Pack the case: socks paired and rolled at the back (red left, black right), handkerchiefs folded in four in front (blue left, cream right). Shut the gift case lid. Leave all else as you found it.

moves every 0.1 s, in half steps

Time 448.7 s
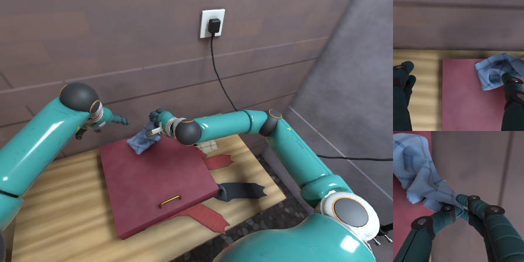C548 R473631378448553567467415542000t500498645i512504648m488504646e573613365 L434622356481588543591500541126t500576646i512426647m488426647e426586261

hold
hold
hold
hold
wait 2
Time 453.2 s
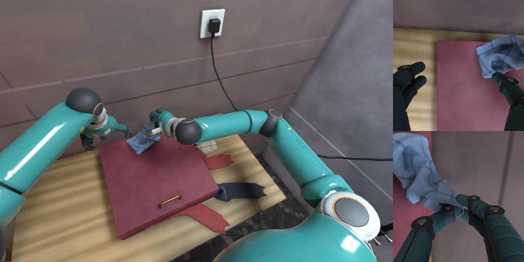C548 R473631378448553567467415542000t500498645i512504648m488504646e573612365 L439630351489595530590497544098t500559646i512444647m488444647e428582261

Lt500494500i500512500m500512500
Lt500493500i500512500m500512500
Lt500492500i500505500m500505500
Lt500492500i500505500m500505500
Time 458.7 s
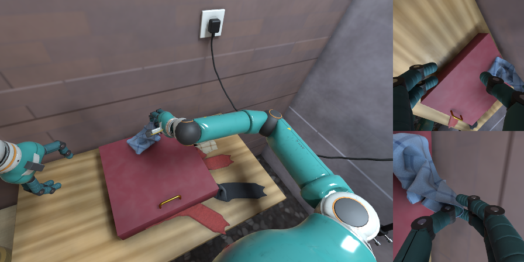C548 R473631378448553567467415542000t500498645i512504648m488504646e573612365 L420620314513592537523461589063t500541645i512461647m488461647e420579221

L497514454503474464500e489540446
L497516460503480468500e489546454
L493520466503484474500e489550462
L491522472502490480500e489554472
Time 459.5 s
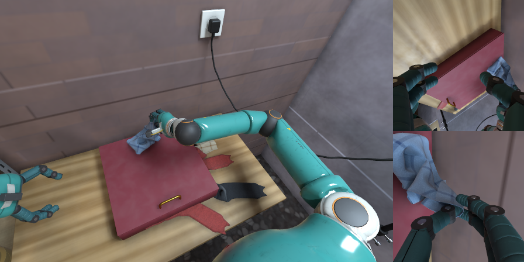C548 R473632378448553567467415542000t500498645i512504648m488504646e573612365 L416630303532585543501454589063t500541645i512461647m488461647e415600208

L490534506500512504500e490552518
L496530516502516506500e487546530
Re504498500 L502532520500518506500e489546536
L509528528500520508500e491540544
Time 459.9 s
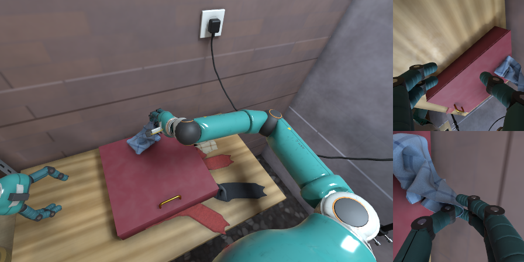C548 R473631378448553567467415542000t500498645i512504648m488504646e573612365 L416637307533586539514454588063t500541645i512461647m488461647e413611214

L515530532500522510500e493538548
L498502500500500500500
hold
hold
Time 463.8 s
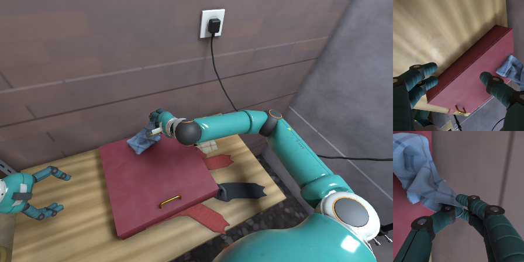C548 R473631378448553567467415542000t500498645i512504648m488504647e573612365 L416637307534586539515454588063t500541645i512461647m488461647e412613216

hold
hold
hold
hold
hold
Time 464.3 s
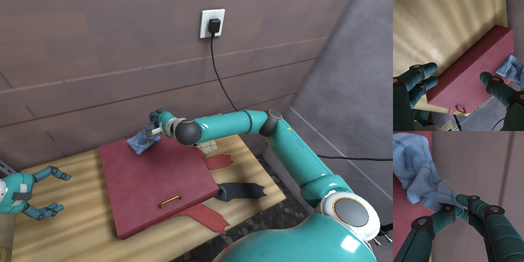C548 R473631378448553567467415542000t500498645i512504648m488504646e573612365 L416637307534586539515454588063t500541645i512461647m488461647e412613216

hold
hold
hold
hold
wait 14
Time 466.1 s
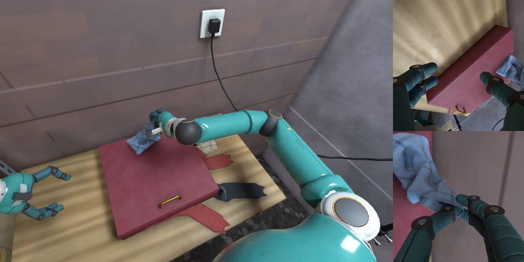C548 R473631378448553567467415542000t500498645i512504648m488504646e573612365 L416637307534586539515454588063t500541645i512461647m488461647e412613216

hold
hold
hold
hold
hold
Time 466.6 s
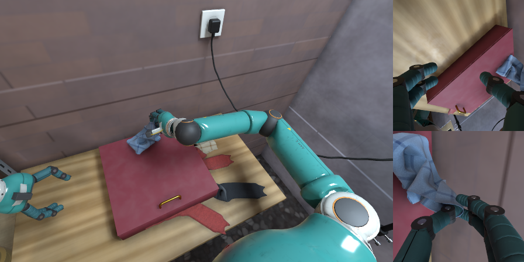C548 R473631378448553567467415542000t500498645i512504648m488504646e573612365 L416637307534586539515454588063t500541645i512461647m488461647e412613216

hold
hold
hold
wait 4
L514500518498510508500t500498500i500502500m500502500
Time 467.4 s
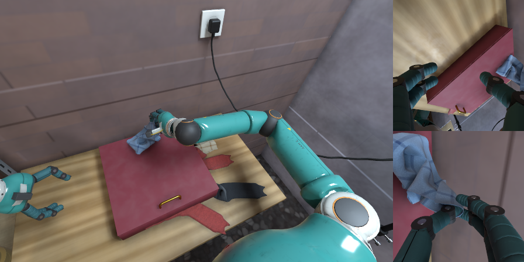C548 R473631377448553567467415542000t500498645i512504648m488504646e573612365 L417637307533586539516455588063t500541645i512461647m488461647e412613216

L527502537498522516500t500490499i500508499m500508499
L531502545498526520500t500495501i500505500m500505500
L533504545498526520500t500496501i500505500m500505500
L533500541498524520500t500496500i500504500m500504500
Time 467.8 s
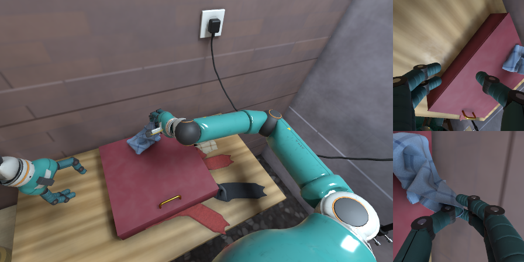C548 R473631378448553567467415542000t500498645i512504648m488504646e573612365 L423638316527591531539461583051t500535646i512467646m488467646e411613228

L535500541498524520500t500486497i500510498m500510498
L535502543498526520500t500498500i500501500m500501500
L537502543498526520500t500490498i500508499m500508499
L535500541498524520500t500501501i500501501m500501501
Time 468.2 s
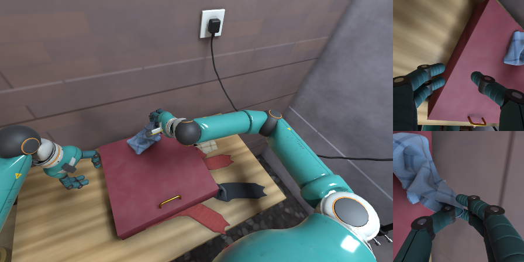C548 R473631378448553567467415542000t500498645i512504648m488504646e573612365 L430638324519595525557468576038t500527644i512472646m488472646e412615243

L535498543498526520500t500495499i500504500m500504500e511494564
L535500543498526518500t500485496i500511498m500511498e513482560
L537502543498526520500t500498501i500504501m500504501e513478556
L535502541498524520500t500501502i500503501m500503501e515474552
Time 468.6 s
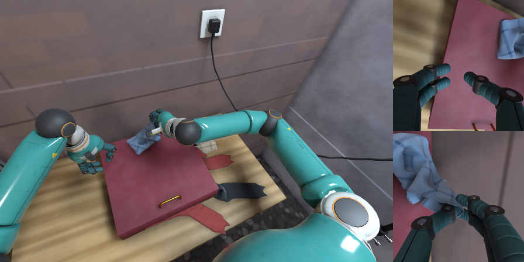C548 R473632378448553567467415542000t500498645i512504648m488504646e573612365 L439639335508598519577482562022t500518644i512480646m488480646e414612256

L533502539498524520500t500499501i500503500m500503500e517476552
L533500541498526518500t500499501i500502500m500502500e521482552
L533504539498524518500t500493498i500506498m500506498e521486548
L521500524500514512500t500483493i500514495m500514495
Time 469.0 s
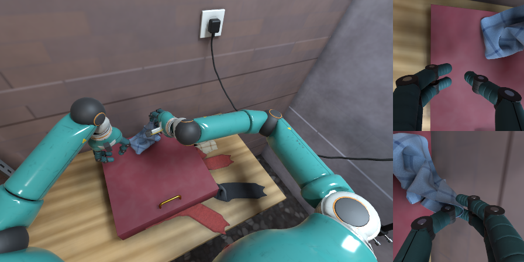C548 R473631378448553567467415542000t500498645i512504648m488504646e573612365 L445639343497599517588494547015t500516644i512484645m488484645e419608268

Lt500498500i500502500m500502500
L498500500t500507503i500496502m500496502
hold
hold
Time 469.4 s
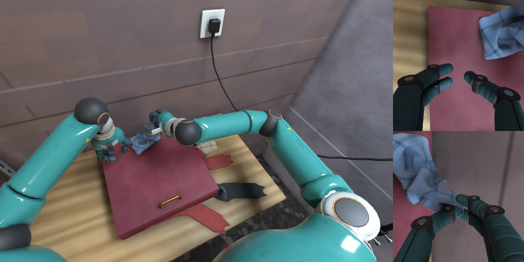C548 R473631378448553567467415542000t500498645i512504648m488504646e573612365 L445639343497598517588495547017t500518645i512483646m488483646e419608269

Li500498501m500498501
hold
L502514500
L508538502
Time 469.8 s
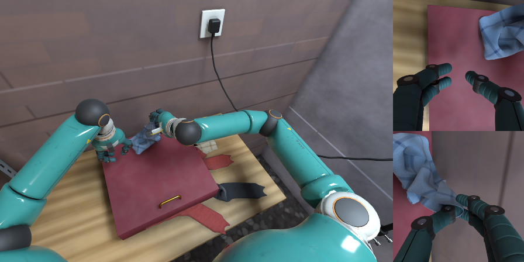C548 R473631378448553567467415542000t500498645i512504648m488504646e573612365 L446641343497598517588495547020t500519645i512482647m488482647e419608269

L512558502
L514562502
L512550500
L508530500
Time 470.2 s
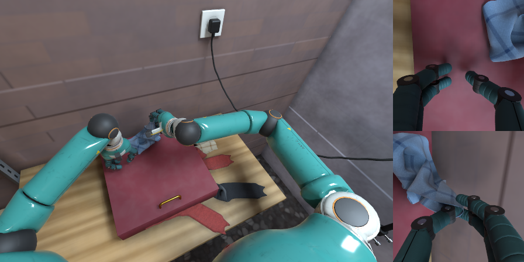C548 R473631378448553567467415542000t500498645i512504648m488504646e573612365 L448653344497599517588495547020t500519645i512482647m488482647e419614268

L502516502
L500512502
L500510500
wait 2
Lm500499501
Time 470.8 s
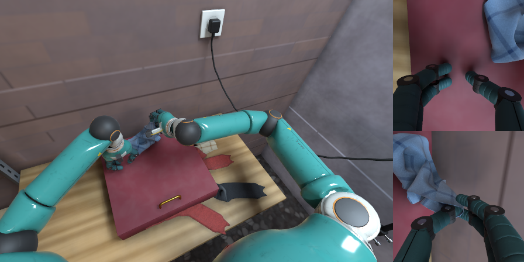C548 R473631377448553567467415542000t500498645i512504648m488504646e573612365 L448654344497598517588495547020t500519645i512482647m488483646e419615268

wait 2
R502494504
R504486506
R504482508 Lm500498502
R504484508
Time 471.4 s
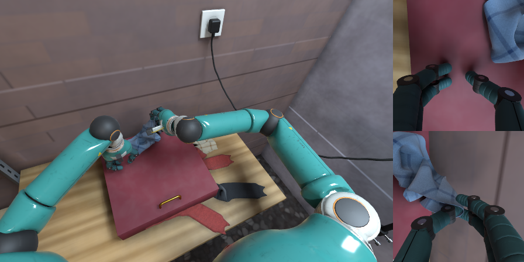C548 R474629378448553567467415542000t500498645i512504648m488504646e573611365 L448654344497598517588495547020t500519645i512482647m488483646e419615268

R502490506
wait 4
Lm500497502
R498502500
hold
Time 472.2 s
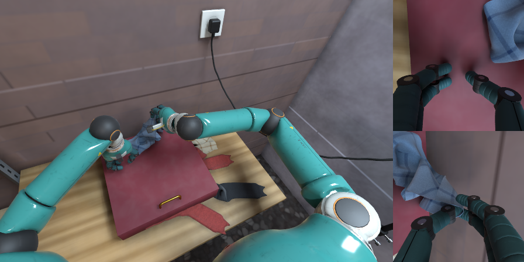C548 R474628379448553567467415542000t500498645i512504648m488504646e574611365 L448654344497598517588495547020t500519645i512482647m488482646e419615269

hold
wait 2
R500496502
R500492502
R500490504 Lm500497502
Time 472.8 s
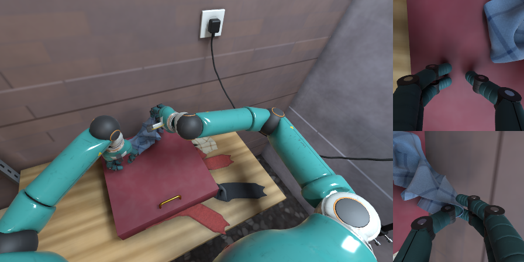C548 R474627379448553567467415542000t500498645i512504648m488504646e574610365 L449654344497598517588495547020t500519645i512482647m488482647e419615269

R500492504
R500492502
R500492502
hold
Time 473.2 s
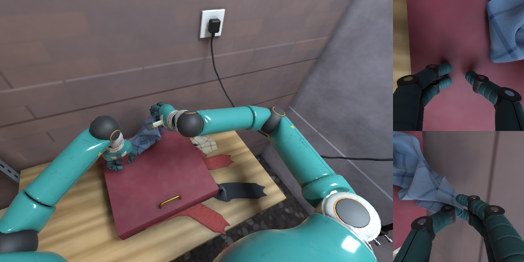C548 R474625380448553567467415542000t500498645i512504648m488504647e574609365 L449654344497598517588495547020t500519645i512482647m488482647e419615269

R500498502
Lm500496502
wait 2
R500496500
R500490500
R498488500
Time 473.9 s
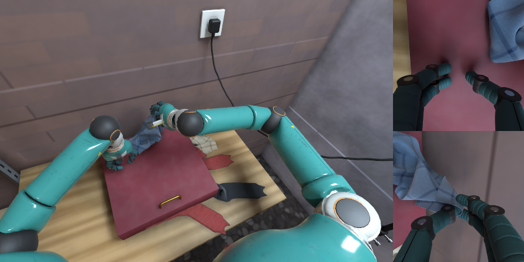C548 R475624380448553567467415542000t500498645i512504648m488504647e574609365 L449654344497598517588495547020t500519645i512482647m488482647e419615269

R498488500
R498490500
R500492500
hold
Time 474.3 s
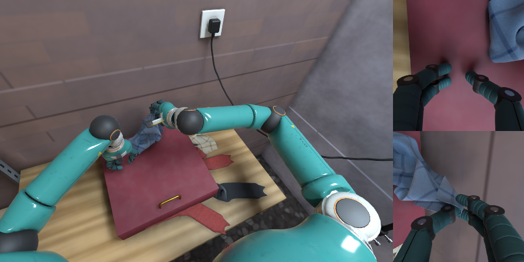C548 R474623380448553567467415542000t500498645i512504648m488504647e573608365 L448654344497598517588495547020t500519645i512482647m488482647e419615269

hold
hold
hold
Lm500497501
hold
hold
hold
L500510500m500497502
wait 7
Lm500498503
hold
hold
hold
Lm500497502
hold
hold
hold
hold
Lm500497501
hold
hold
hold
Lm500497502
hold
hold
hold
hold
hold
hold
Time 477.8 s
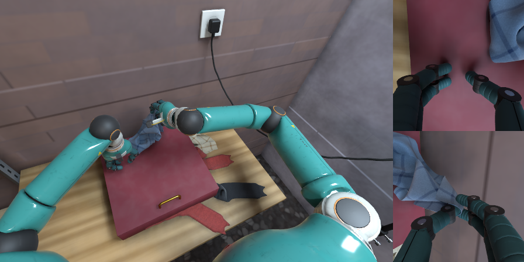C548 R474623380448553567467415542000t500498645i512504648m488504646e573608365 L448654344497599517588495547020t500519645i512482647m488482646e419615269

R500492498
R500488498
R500486498
R500488500
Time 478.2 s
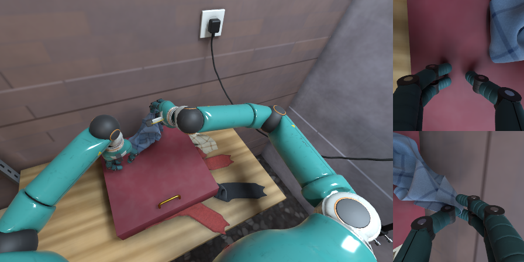C548 R474621380448553567467415542000t500498645i512504648m488504646e573608365 L448653344496599517588495547020t500519645i512482647m488482646e419615269

hold
hold
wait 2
R500490500
R500488500
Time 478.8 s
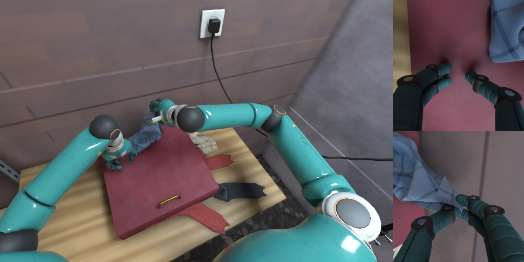C548 R474620380448553567467415542000t500498645i512504648m488504646e573607365 L448653344496599517588495547020t500519645i512482647m488481646e419614269

R500486498 Lm500498502
R500488498
hold
R500494500
Lm500498503
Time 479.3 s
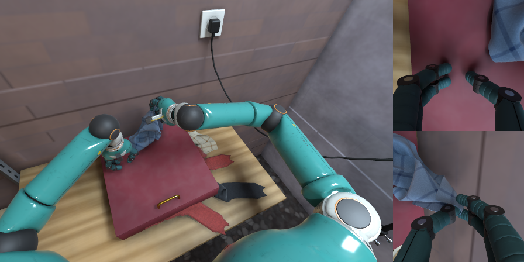C548 R474619380448553567467415542000t500498645i512504648m488504646e573606365 L448653344496599517588495547020t500519645i512482647m488481646e419614269

hold
hold
R502488498
R502484498 Lm500498502
R500484498
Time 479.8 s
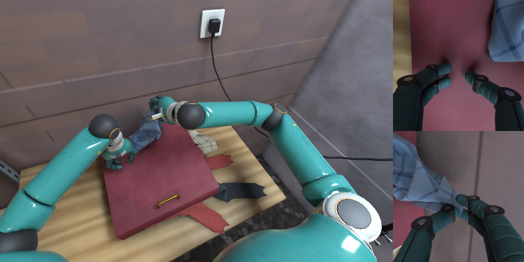C548 R474617380448553567467415542000t500498645i512504648m488504646e573606365 L448653344496599517588495547020t500518645i512482647m488481647e419614269

R500486500
Re500488500 Lm500499502
Lt500502501
Lm500500502
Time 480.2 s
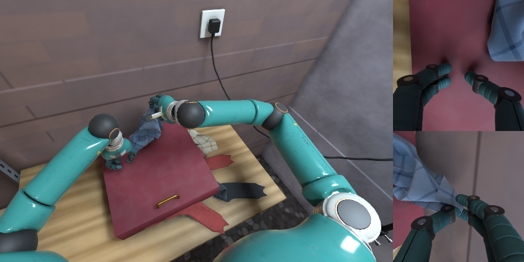C548 R474616380448553567467415542000t500498645i512504648m488504646e573604365 L448652344497598517588495547019t500518645i512482647m488481647e419614269

hold
hold
R500490498 Lt500503502m500500502
R500486498
R500484498
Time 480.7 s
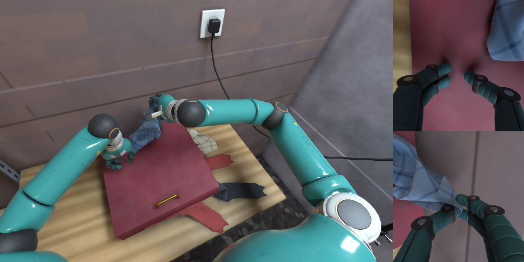C548 R474615380448553567467415542000t500498645i512504648m488503646e573604365 L448652344497598517588495547019t500517645i512482647m488480647e419614269

R500486498 Lt500504502m500501501
Lt500505502m500502501
R500492500 Lt500506502m500502500
Lm500503500
Lt500507502
Lt500507503m500503500
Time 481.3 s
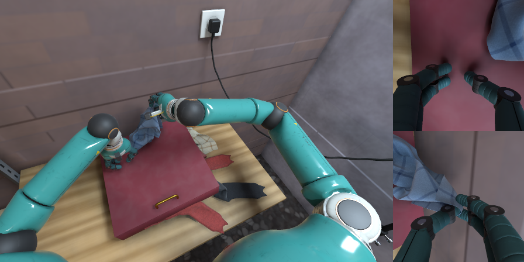C548 R474614380448553567468415542000t500498645i512504648m488503646e573603365 L448652344497598518588494547019t500517644i512482647m488481647e419614268

R500498500 Lt500508503m500503500
R500506500 Lm500503500
R500512498 Lt500508503m500504500
R500516498 Lt500508503m500503500
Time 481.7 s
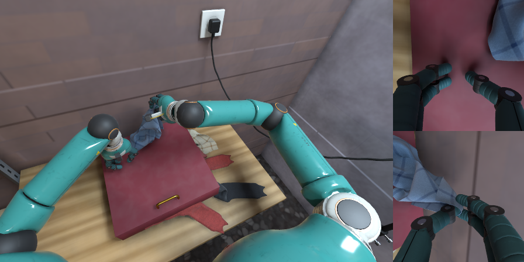C548 R474617380448553567468415542000t500498645i512504648m488503646e573604365 L448652344497598517588494547020t500519645i512482647m488483647e419614268

R500516498
R502516500
R502518500
R502520500 Lm500499501
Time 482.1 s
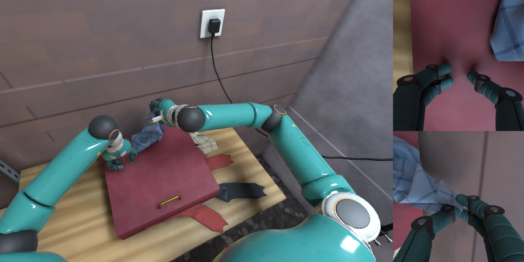C548 R474621380448553567468415542000t500498645i512504648m488503646e573607365 L448654344497598517588494547021t500522647i512482647m488486646e419615268

R500520498 Lt500503501m500498501
R500518498e502504500 Lm500496502
R504522498e506506500 Lt500500501m500495502
R512530498e512514502 Lt500498500m500493502
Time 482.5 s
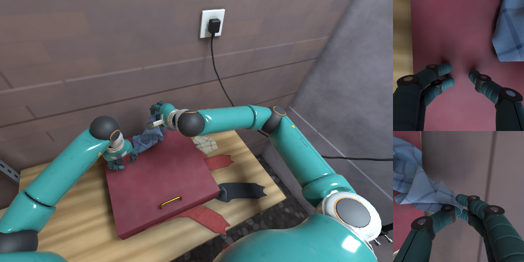C548 R475625380448553567468415542000t500498645i512504648m488504646e574609365 L449654344497598517588494547023t500524648i512482647m488487645e419615268

R520542498e520522504 Lt500496498m500492502
R524546501e524524507 Lt500495498m500491503
R518540502e520520504 Lt500496498m500491503
R510526500 Lt500498499m500490503
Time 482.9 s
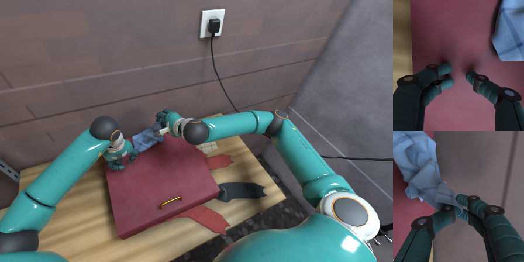C548 R479633379448553567467415542000t500498645i512504648m488504646e578613366 L449654344497598517588494547018t500520646i512482647m488486645e419615269

Lm500489503
Lm500489503
Lm500488504
R498500502
Lm500488504
R500502500 Lm500487504
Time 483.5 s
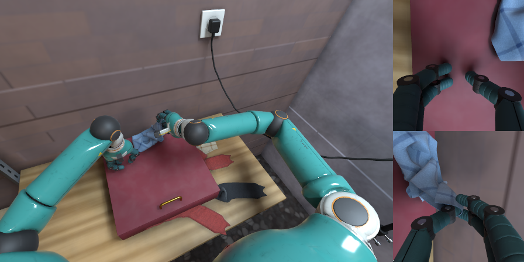C548 R479633380448553567467415542000t500498645i512504648m488504646e579614366 L449654344497598517588494547018t500519645i512482647m488485646e419615269

R516512504500490500500
R536524509498480498500 L496508498m500486504
R548532509498476498500 L498510498
R548532507498474498500 Lm500485504
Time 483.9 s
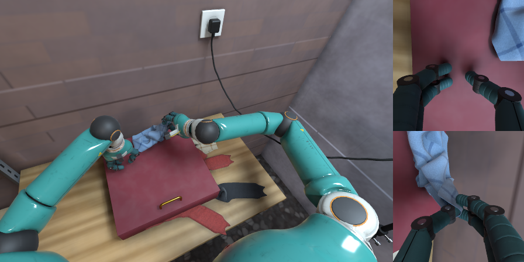C548 R486638381441554560462416538000t500498645i512504648m488504646e591616368 L449654344497598518588494547019t500519645i512482647m488484646e419615269

R546532507498474498500
R546534509498474498500e586498496
R548536509498474498500e586492492 L496512496m500485504
R546532509498474498500i500471482
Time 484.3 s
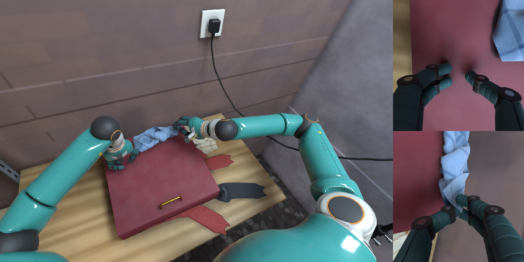C548 R496645382431556547454417531000t500498645i512504648m488504646e610616367 L449654344497598518588494547019t500519645i512482647m488483646e419615269

R538524507498472498500
R528518503498470498500 Lm500484505
R524514503498470498500
R522514502498472498500
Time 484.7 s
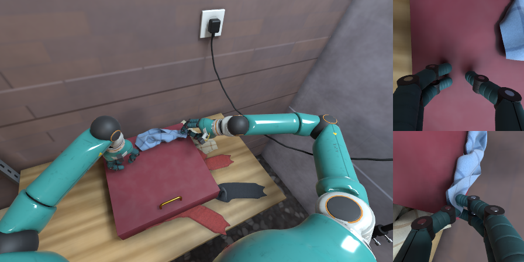C548 R503650382424557530447418521000t500499645i512504648m488504646e622613364 L449654344497598518588494547019t500519645i512482647m488483646e419615269

R514508502498482500500 L496514496m500483505
hold
hold
Lm500482504
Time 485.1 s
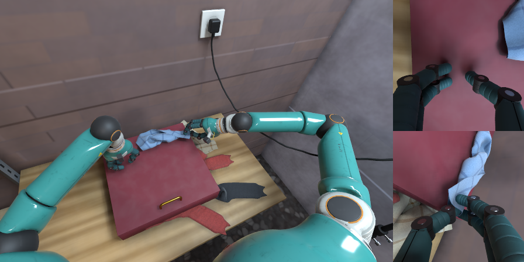C548 R505651382422557524445418517000t500499645i512504648m488503646e625611363 L449654344497598518588494547019t500519645i512482647m488483646e419615269

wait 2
R504500500
R510500500 Lm500481504
R512500502
R512502500
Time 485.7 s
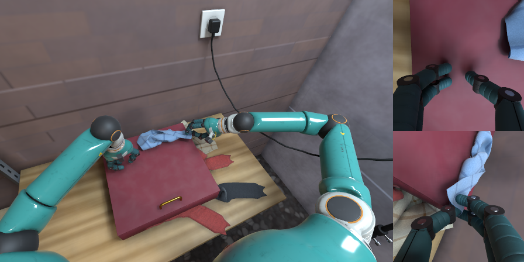C548 R507650383422557524445418517000t500498645i512504648m488503646e627610362 L449654344497598518588494547019t500519645i512482647m488483646e419615269

R508502500 Lm500481505
hold
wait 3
Lm500480504
R502502500
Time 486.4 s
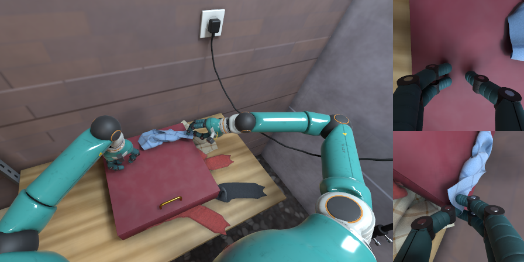C548 R508650383422557524445418518000t500498645i512504648m488503646e628610362 L449654344497598518588494547019t500519645i512482647m488482646e419615269

R506502500
R510502500
R514502498
R512502498
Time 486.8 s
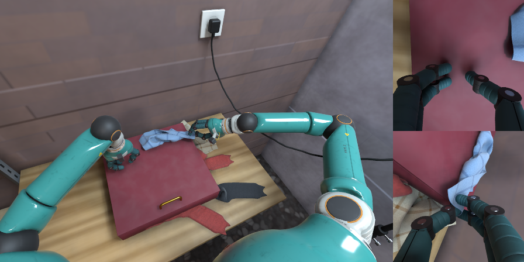C548 R510651382422557524445418518000t500498645i512504648m488503646e630609361 L449654344497598518588494547019t500519645i512482647m488482646e419615269

hold
hold
Lm500480505
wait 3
R504500500
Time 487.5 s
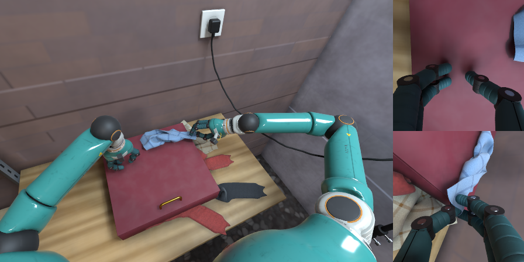C548 R511651382422557524445418517000t500498645i512504648m488503646e631609361 L449654344497598518588494547020t500519645i512482647m488482647e419615269

R510502500
R514502502
R512502502 Lm500480504
R508502500
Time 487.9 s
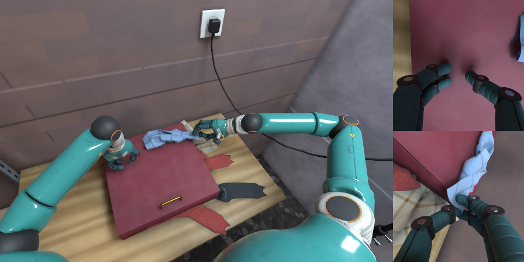C548 R514651382422557524445418517000t500498645i512504648m488503646e633608359 L449654344497598518588494547020t500519645i512482647m488482647e419615269

hold
hold
hold
hold
R504500500
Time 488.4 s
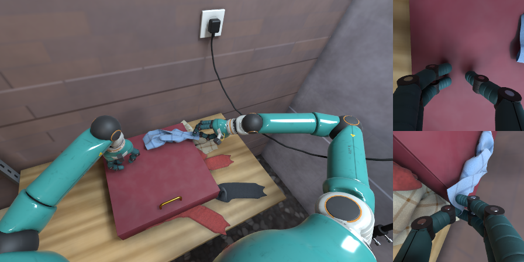C548 R514651382422557524445418517000t500498645i512504648m488503646e634608359 L449654344497598518588494547020t500519645i512482647m488482647e419615269

R510500500
R514502500
R514502500
hold
